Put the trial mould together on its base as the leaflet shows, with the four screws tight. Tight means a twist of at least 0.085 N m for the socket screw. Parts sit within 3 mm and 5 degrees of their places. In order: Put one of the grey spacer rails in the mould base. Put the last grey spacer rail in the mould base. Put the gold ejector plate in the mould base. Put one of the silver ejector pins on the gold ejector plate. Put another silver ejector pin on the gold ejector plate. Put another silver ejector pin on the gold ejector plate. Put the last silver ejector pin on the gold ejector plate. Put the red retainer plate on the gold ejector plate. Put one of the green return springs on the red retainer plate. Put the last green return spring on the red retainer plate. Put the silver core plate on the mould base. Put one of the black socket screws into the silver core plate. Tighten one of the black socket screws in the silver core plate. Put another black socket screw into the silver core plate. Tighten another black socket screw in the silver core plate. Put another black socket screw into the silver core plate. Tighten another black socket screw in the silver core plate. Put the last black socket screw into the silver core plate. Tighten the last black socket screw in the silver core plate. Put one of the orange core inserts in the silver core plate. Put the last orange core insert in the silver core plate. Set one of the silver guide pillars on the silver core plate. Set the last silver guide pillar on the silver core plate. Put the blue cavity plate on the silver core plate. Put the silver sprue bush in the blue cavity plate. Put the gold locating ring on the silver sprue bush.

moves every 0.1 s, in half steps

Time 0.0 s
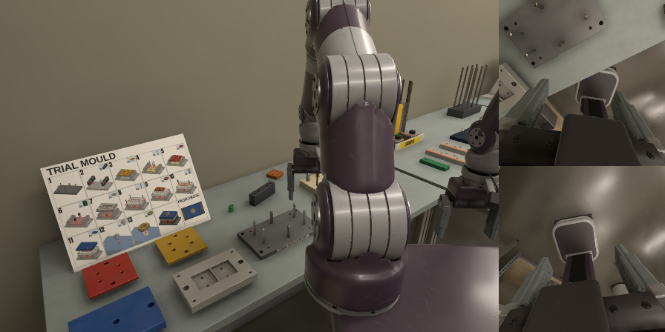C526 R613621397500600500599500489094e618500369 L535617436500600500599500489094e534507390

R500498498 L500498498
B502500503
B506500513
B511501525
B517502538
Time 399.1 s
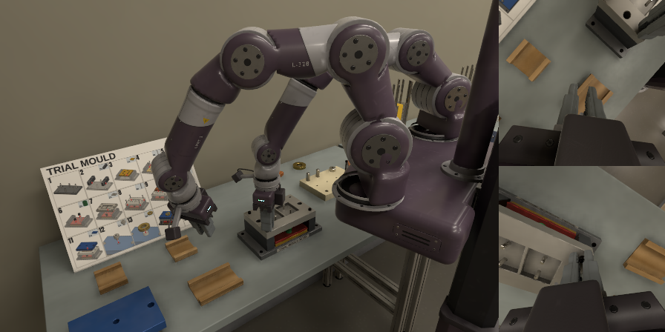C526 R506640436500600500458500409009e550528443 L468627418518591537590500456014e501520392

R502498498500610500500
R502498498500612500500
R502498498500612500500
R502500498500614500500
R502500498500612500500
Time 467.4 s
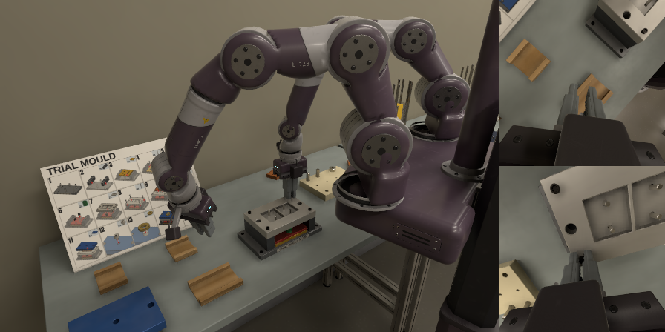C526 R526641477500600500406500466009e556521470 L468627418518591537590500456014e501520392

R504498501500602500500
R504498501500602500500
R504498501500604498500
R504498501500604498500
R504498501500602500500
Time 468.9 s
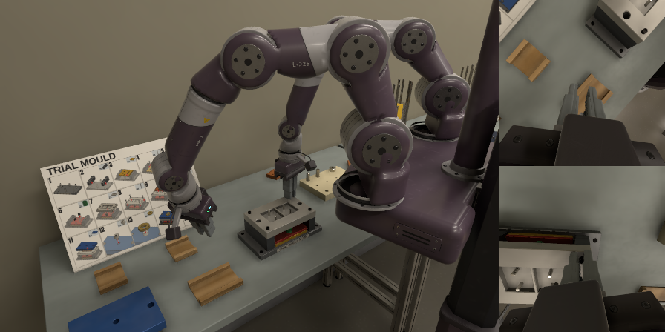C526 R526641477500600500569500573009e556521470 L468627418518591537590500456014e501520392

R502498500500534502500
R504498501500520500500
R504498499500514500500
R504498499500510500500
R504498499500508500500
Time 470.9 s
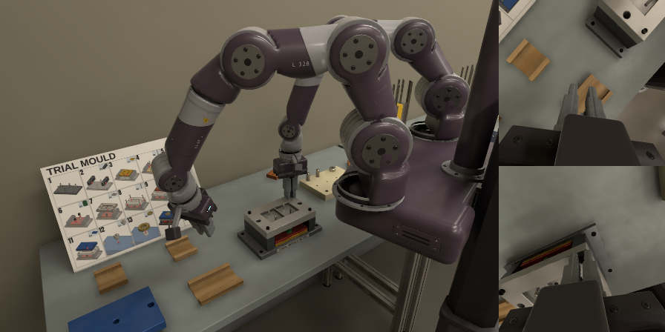C526 R526641477500600499596500530009e556521470 L468627418518591537590500456014e501520392

R504498501500532500500
R504498501500530500500
R504498501500520500500
R504498501500512500500
R504498501500508500500
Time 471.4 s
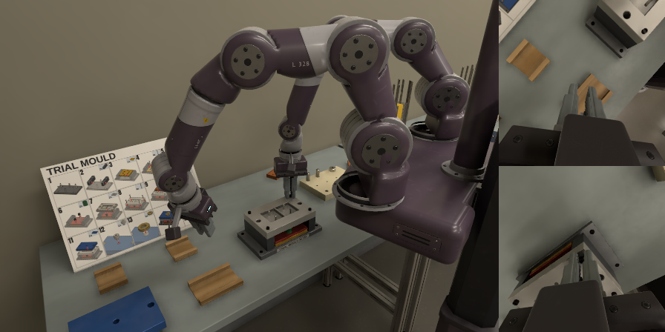C526 R526641477500600499599500510009e556521470 L468627418518591537590500456014e501520392

R504498501500508500500
R504498501500508500500
R504498501500506500500
hold
hold
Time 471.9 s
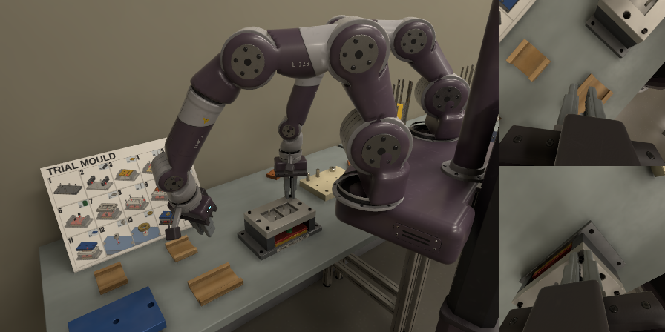C526 R526641477500600499600501505008e556521470 L468627418518591537590500456014e501520392

R504498501500516500500
R504498501500532500500
R504498501500530498500
R504498499500520498500
R504498499500512500500
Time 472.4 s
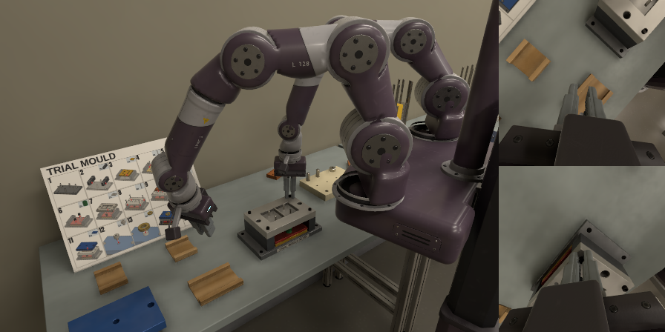C526 R526641477500600499599500485008e556521470 L468627418518591537590500456014e501520392

R502498498500510502500
R504498499500508500500
R504498499500508500500
hold
hold
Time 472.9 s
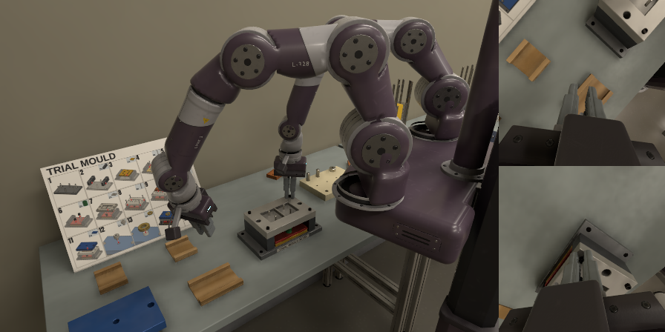C526 R526641477500600500598500479008e556520470 L468627418518591537590500456014e501520392

R504498499500518500500
R502498498500532500500
R502498500500530500500
R502498500500520500500
R502498500500514500500
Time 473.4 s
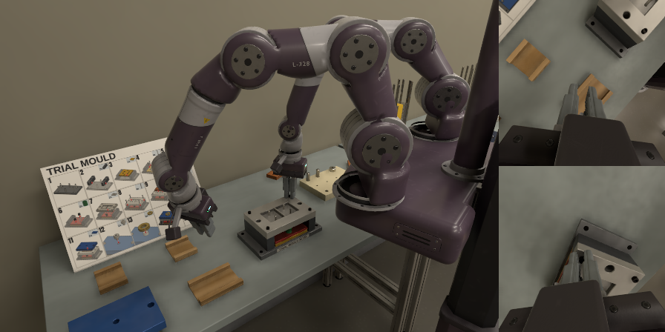C526 R526641477500600500592500461009e556521470 L468627418518591537590500456014e501520392

R504498501500510500500
R504498501500510500500
R504498501500510500500
hold
hold
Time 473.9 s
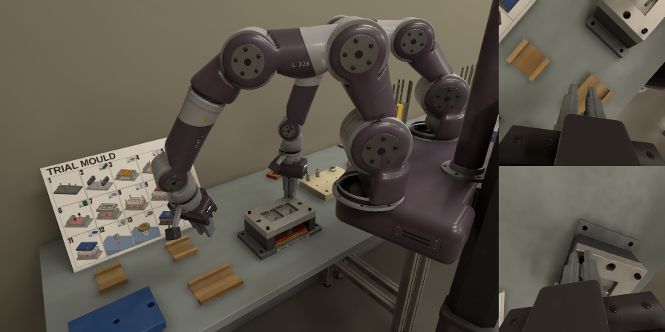C526 R526641477500600500589500455009e556521470 L468627418518591537590500456014e501520392

R502498500500500500514
R502498500500500500506
hold
hold
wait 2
R504492501500498500500
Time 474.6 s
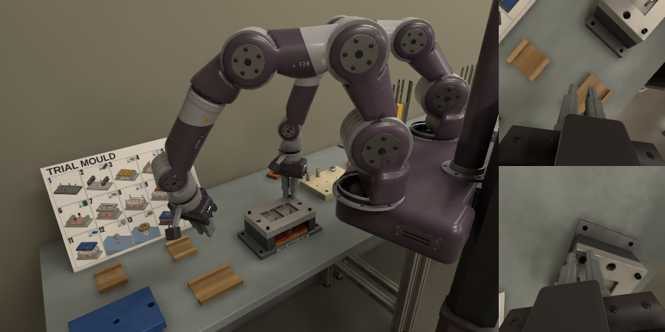C526 R526641477500600500589500455015e556521470 L468627418518591537590500456014e501520392

R504486503502494500500
R503476509502488500500
R503470519502482500540
R499468538502474500540
R499474555504468501540
